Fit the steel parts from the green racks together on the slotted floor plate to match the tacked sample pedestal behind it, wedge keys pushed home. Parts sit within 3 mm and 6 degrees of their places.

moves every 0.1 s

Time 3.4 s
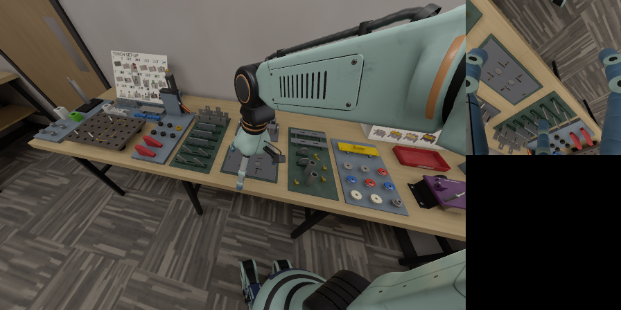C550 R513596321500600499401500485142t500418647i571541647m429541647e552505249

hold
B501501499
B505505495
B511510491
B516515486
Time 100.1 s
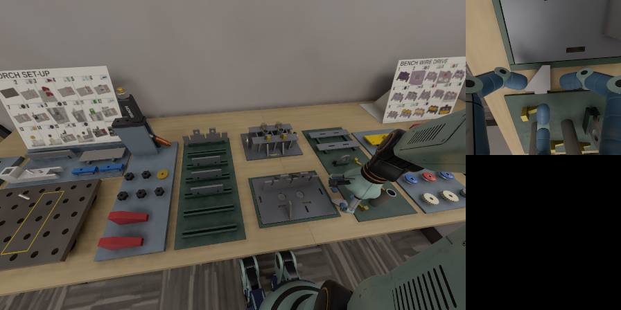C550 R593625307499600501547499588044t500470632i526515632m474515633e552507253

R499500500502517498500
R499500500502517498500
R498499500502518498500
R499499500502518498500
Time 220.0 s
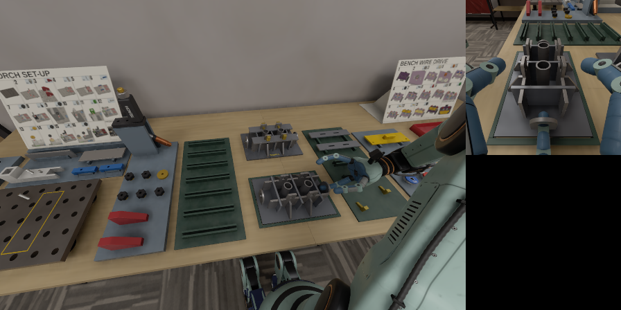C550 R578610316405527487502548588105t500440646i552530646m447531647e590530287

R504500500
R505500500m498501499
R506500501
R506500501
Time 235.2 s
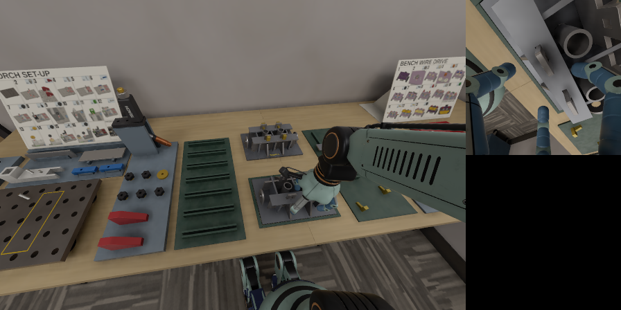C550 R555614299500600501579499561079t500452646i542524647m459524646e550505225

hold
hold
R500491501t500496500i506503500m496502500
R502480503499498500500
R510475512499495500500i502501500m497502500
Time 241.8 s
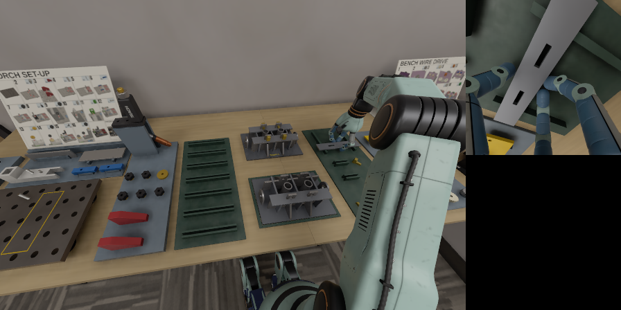C550 R620627379500600500487500599030t500452647i507504647m488507647e582543304

Ri496497500m505497500
Rm505497500
Ri500500499m505497499
Ri498499499m504498499
Rt500506499i491495494m508496495
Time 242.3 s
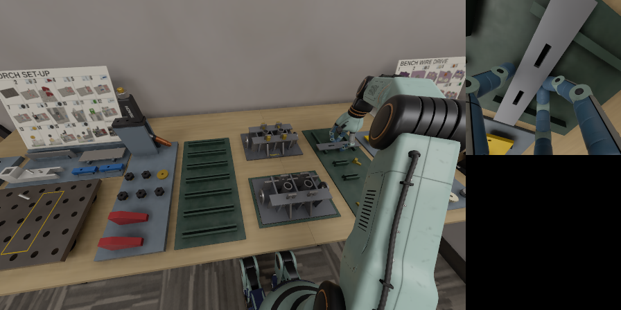C550 R620627379500600500487500599024t500454646i505503647m493503647e582543304

Rt500514498i482490488m516491489
Rt500500501i499500499m504498499
R500500500t500507499i490494493m511495494
Rt500516497i480489486m520489486
Rt500524494i473485478m526486478
hold
Rt500523494m526486479
hold
R500498499
R499489497
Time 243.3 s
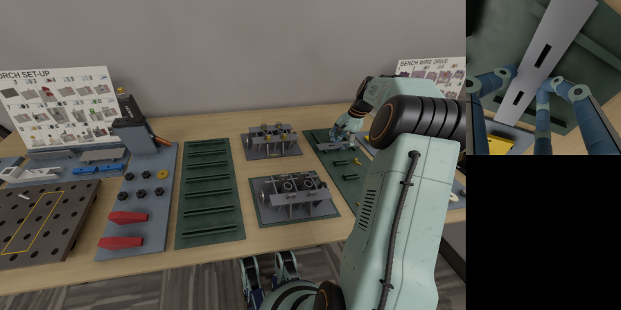C550 R620627378500600500487500599021t500456646i505502646m495502646e582543304

R497477494
R487468487
R476464481
R468466476
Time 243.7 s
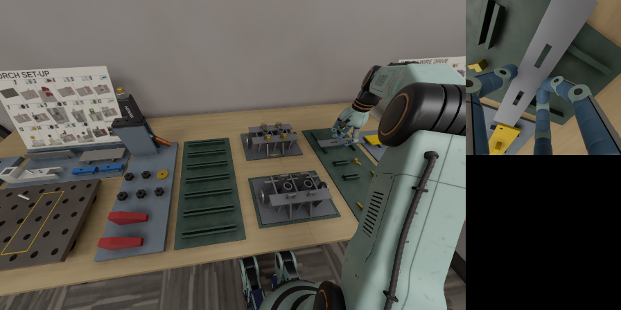C550 R615616373500600500487500599021t500456646i505502646m495502646e577534297

R464472473
R462476471
R461479471
R460482471
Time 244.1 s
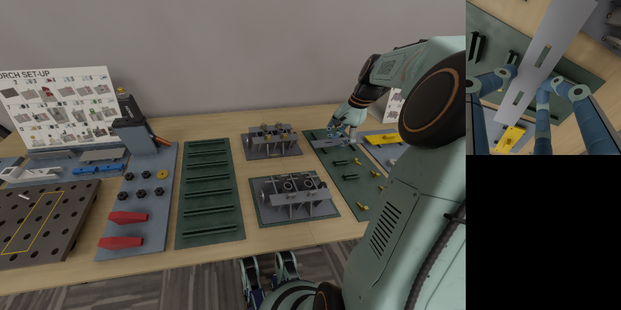C550 R599605361501600501487499599021t500456646i505502646m495502646e566520283

R458484470
R459486469
R459488469
R458490469
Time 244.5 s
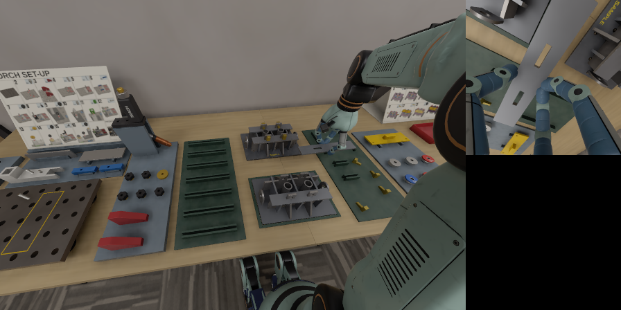C550 R581599347501600501487499599021t500456646i505502646m495502646e556511267

R458492469
R457495469
R457499469
R461506472
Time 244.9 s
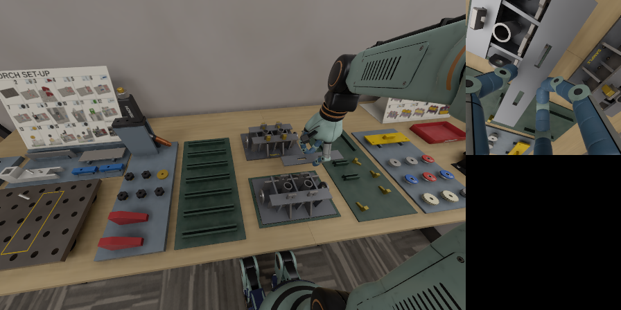C550 R562598333501600501487500599021t500456646i505502646m495502646e551506252

R466513475
R478518484
R489519492
R497511498
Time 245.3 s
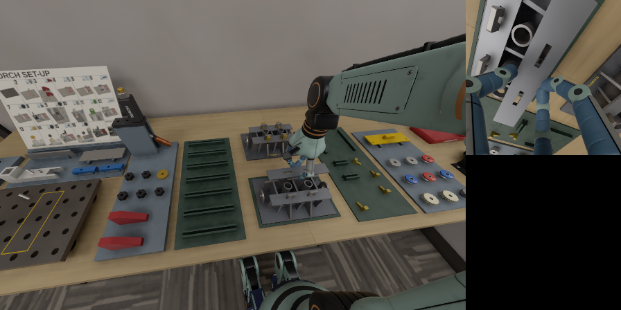C550 R552605326501600500487500599021t500456646i505502646m495502646e551505247

hold
R500499500
hold
R500500501
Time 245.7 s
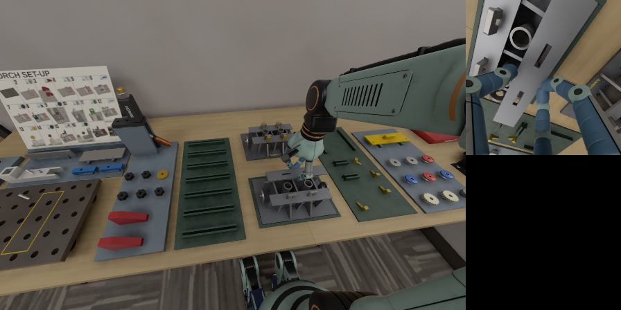C550 R552606325500600500487500599021t500456646i505502646m495502646e551506247

R500502502
R499504503
R499504503
R500502501
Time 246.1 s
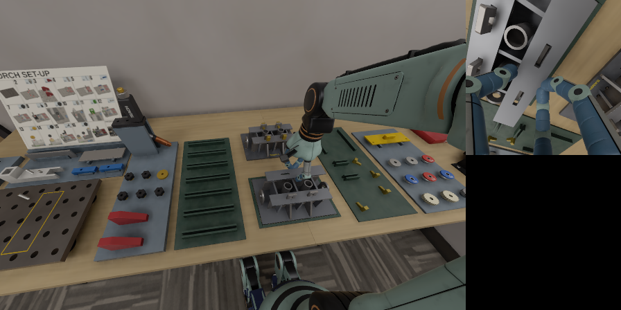C550 R552608327500600500487500599021t500456646i505502646m495502646e551506249

R500502500
R500503499
R500504500
R500504500
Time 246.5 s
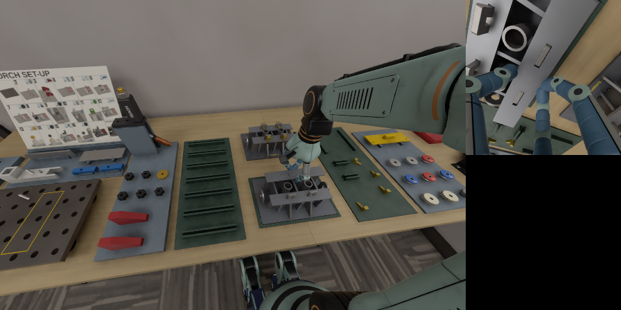C550 R552609327500600500487500599021t500456646i505502646m495502646e551506250

R500506500
R500508500
R500509500
R500507500
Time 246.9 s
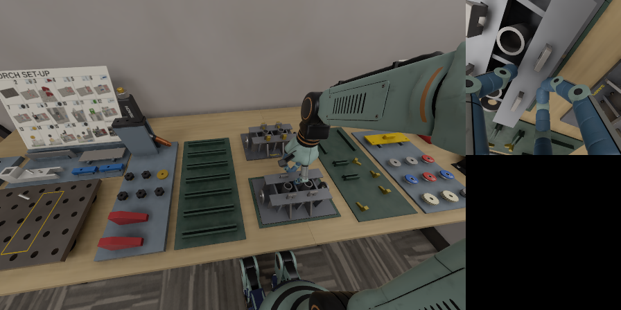C550 R552613327500600500487500599021t500456646i505502646m495502646e551506252

R500505500
R500504500
hold
hold
